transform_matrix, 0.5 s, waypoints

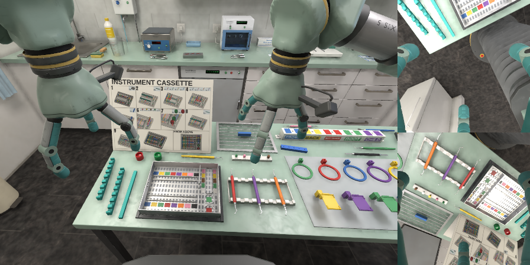R 425 -154 294, 0 0 -100, 0 100 0, 142, tips 0 -82 147, 71 41 147, -71 41 147. L 366 196 316, 0 0 -100, 2 -100 0, 124, tips 0 71 147, 60 -35 147, -60 -35 147. Base. Head 0 40. Camera 111 0 565, 76 0 -65, 0 -100 0
right matrix: -1.000 0.000 -0.002 0.425 0.000 1.000 0.000 -0.154 0.002 0.000 -1.000 0.294; gripper: 0.142; thumb: 0.000 -0.082 0.147; index: 0.071 0.041 0.147; middle: -0.071 0.041 0.147
left matrix: 1.000 0.015 -0.005 0.366 0.015 -1.000 -0.001 0.196 -0.005 0.001 -1.000 0.316; gripper: 0.124; thumb: 0.000 0.071 0.147; index: 0.060 -0.035 0.147; middle: -0.060 -0.035 0.147
base: 0.000 0.000 0.000
head: -0.001 0.700

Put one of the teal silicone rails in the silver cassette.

right matrix: -1.000 0.000 -0.002 0.425 0.000 1.000 -0.001 -0.153 0.002 -0.001 -1.000 0.295
left matrix: 0.999 0.047 0.000 0.412 0.047 -0.999 -0.003 0.244 0.000 0.003 -1.000 0.228; gripper: 0.089; thumb: 0.000 0.057 0.147; index: 0.042 -0.024 0.147; middle: -0.042 -0.024 0.147
